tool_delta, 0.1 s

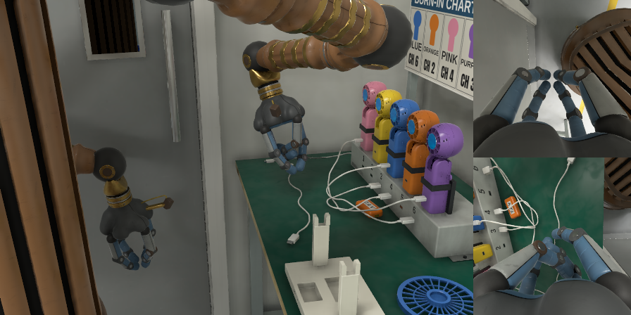R 128 490 1125, 29 90 -32, -60 43 67, 0, tips 0 35 115, 12 0 179, -1 -7 140, -12 0 178. L -275 716 1074, 13 99 9, 82 -6 -57, 16, tips 0 18 179, 18 0 178, 0 -18 179, -17 0 178. Base. Camera 1386, -1 38 93, 100 4 0

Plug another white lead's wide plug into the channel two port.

R518479513504514524500t500499505i500500500m501494490r500500500 L500500500500500500499t500500500i500500500m500500500r500500500 B500500500
